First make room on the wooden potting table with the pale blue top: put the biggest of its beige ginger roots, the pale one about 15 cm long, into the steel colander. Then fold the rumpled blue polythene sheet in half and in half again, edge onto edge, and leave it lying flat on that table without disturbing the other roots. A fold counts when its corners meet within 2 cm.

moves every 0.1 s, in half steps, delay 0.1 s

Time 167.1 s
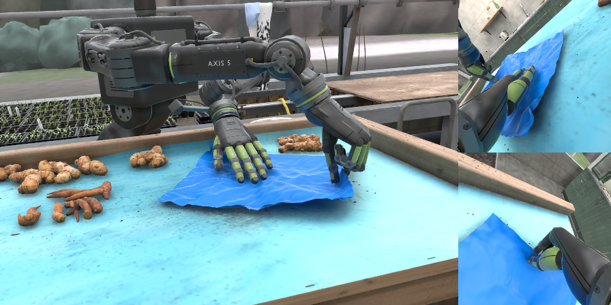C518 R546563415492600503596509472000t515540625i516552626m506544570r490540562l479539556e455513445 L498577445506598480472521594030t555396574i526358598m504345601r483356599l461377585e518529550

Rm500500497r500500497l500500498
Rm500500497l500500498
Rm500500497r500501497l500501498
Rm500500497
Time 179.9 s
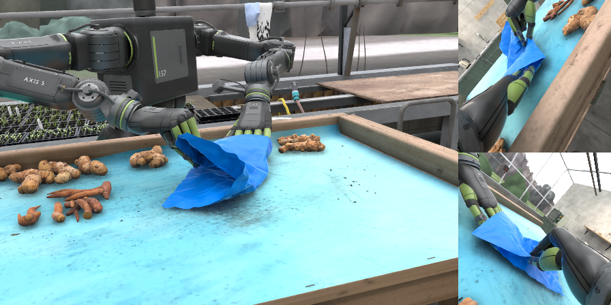C518 R483559432549586489584449480000t514540625i516552626m506545563r490543556l478541551e367510453 L507574470498599489523511597030t555396574i526358599m504345601r483357599l461377585e538523571

R498520504
R498514504
R500506502
hold
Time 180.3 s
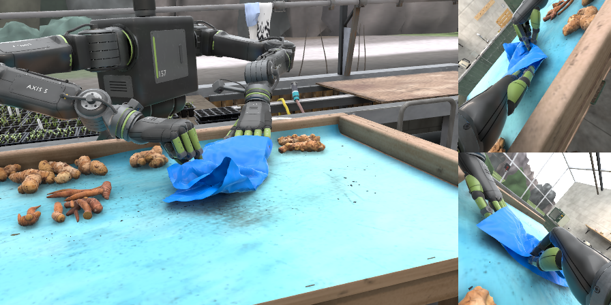C518 R483564432549587489584450480000t514540625i516552626m506545563r490543556l478541551e367512453 L507574470498599489523511597030t555396574i526358599m504345601r483357599l461377585e538523571

hold
hold
L502492504
L506486506
L509484517504500498500
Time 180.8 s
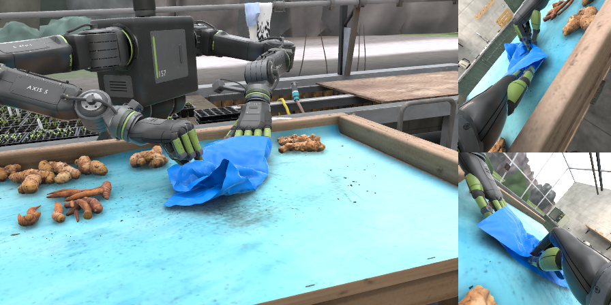C518 R483564432549587489584450480000t514540625i516552626m506545563r490543556l478541551e367512453 L507574470498599490523511597030t555396574i526358599m504345601r483357599l461377585e538523571

L508484529506500498500
L510484537508500498500
L512484541508500498500
L512480541510500499500
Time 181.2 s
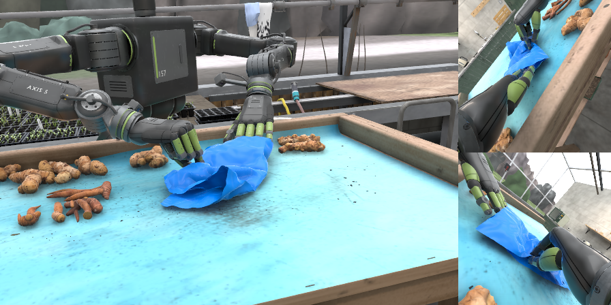C518 R483564432549587489584450480000t514540625i516552626m506545563r490543556l478541551e367512453 L509571475499600494523506597029t555396574i526358599m504346602r483357600l461377585e541521574

L511478543512500499500e513470521
L511474543512500497500
L511470543512500497500
L506462536508500498500
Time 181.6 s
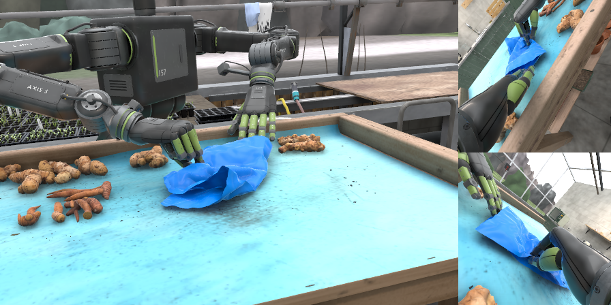C518 R483564432549587489584450480000t514541625i516552626m506545563r490543556l478541551e367512453 L511567485500600502523498597029t555396574i526358599m504346602r483357600l461377585e543515579

L502454526504500498500
L491454510500500500500
L481460491496498502500
L468480466492496504500
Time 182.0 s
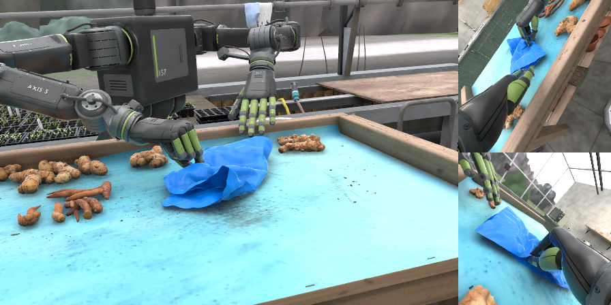C518 R483564432549587489584450480000t514541625i516552626m506545563r490543556l478541551e367512453 L512558490501600505523495597029t555396574i526358599m504346602r483357600l461377585e545510582

L459500447490496503500
L454508439488494501500e473506448
L454508439488494501500e471506448
L459512445488496501500e471512452
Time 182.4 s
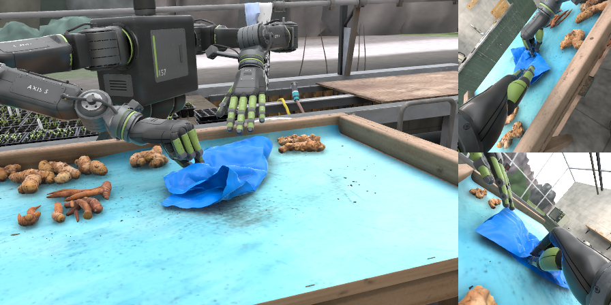C518 R483564432549587489584450480000t514541625i516552626m506545563r490543556l478541551e367512453 L504557479499600498519502598029t555396574i526358599m504346602r483357600l461377585e541510573

L465520454490496501500
L474532470492496502500
L483542487494498502500
L490544495
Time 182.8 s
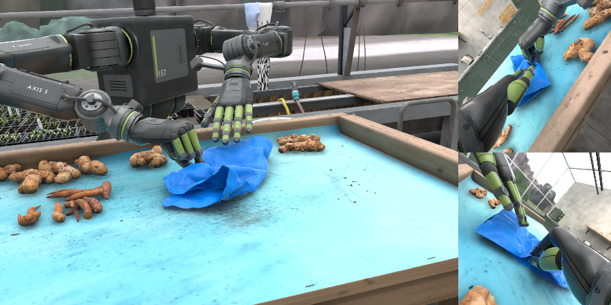C518 R483564432549587489584450480000t514541625i516552626m506545563r490543556l478541551e367512453 L496562469499600492516508598029t555396574i526358599m504346602r483357600l461377585e536514565

L496538498
L508530496
L518520495498500500500
L526512494
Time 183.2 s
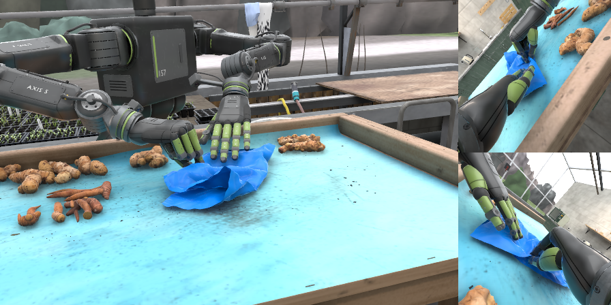C518 R483564432549587489584450480000t514541625i516552626m506545563r490543556l478541551e367512453 L496570467498600490516510598029t555396574i526358599m504346602r483357600l461377585e535519564

L532504494498500500500
L536500494496500500500
L534500494e504500506
L535500492498500500500e500496498
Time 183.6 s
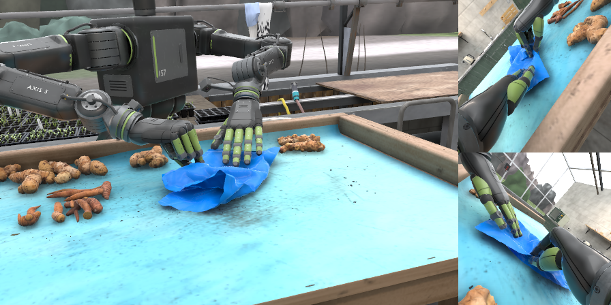C518 R483564432549587489584450480000t514541625i516552626m506545563r490543556l478541551e367512453 L502572465498599488516512598029t555396574i526358599m504346602r483357600l461377585e535521566

L533498492498500500500
L528500494498500500500
L524500497
L514498499
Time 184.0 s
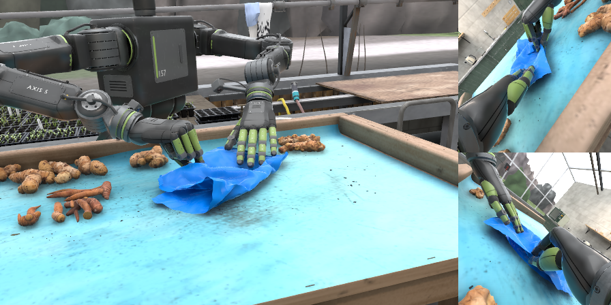C518 R483564432549587489584450480000t514541625i516552626m506545563r490543556l478541551e367512453 L509573463498599487517513598029t555396574i526358599m504346602r483357600l461377585e536521566

hold
R498500502 L500498502
hold
hold
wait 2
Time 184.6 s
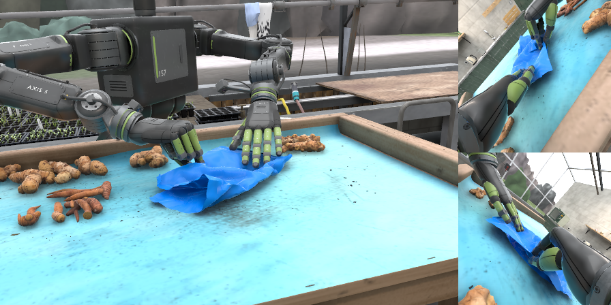C518 R483564432549587489584450480000t514541625i516552626m506545563r490543556l478541551e367512453 L511573463498599487517513598029t555396574i526358599m504346602r484357600l461377585e536521566

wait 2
L492498496498496502500
L485498487496494502500
L477498479498494500500
L473498474498492500500
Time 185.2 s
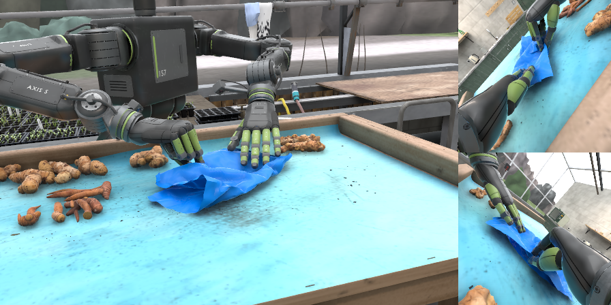C518 R483564432549587489584450480000t514541625i516552626m506545563r490543556l478541551e367512453 L509573461498599485514515598029t555396574i526358599m504346602r483357600l461377585e535522565

L472498472496490500500
L471498474496490500500
L477504481498494500500
L485512487498496500500
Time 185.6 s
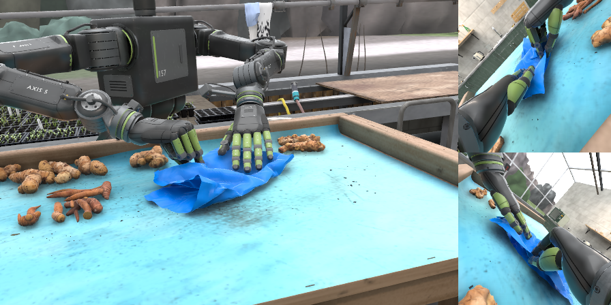C518 R483564432549587489584450480000t514541625i516552626m506545563r490543556l478541551e367512453 L503573454499599484507516598029t555396574i526358599m504346602r483357600l461377585e530522559

L494516492
L496516498
R502494502 L498510502
R506488502
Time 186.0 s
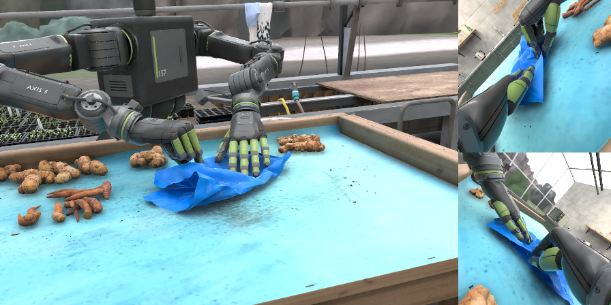C518 R483564432549587489584450480000t514541625i516552626m506545563r490543556l478541551e367512453 L502576452499598482506518598030t555396574i526358599m504345601r483356599l461377585e528525557

R512488501
R520492499
R520500499
R518504499
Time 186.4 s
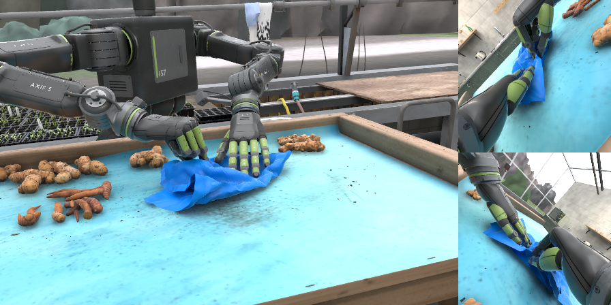C518 R486563432548587489584450480000t514540625i516552626m506545563r490543556l478541551e369512452 L502576452499598482506518598030t555396574i526358598m504345601r482356599l461377585e528525557

R510508501 L500502504
R504510502
hold
hold
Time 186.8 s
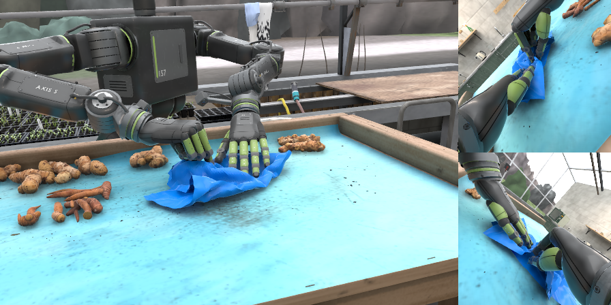C518 R488564431549587488584450480000t514541625i516552626m506545563r490543556l478541551e371513450 L502576452499598482506518598030t555396574i526358598m504345601r482356599l461377585e528525557

hold
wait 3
L500494504
L500486506
L499478510502502500500
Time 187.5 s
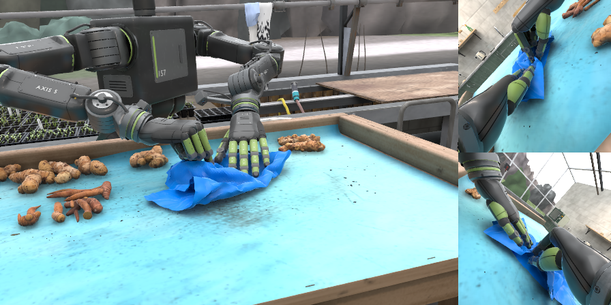C518 R488564431549587488584450480000t514541625i516552626m506545563r490543556l478541551e371513450 L502576453499598482506518598030t555396574i526358599m504346601r482357599l461377585e528525557

L499478516
L500484526502504500500
L502492530504506500500
L501504522
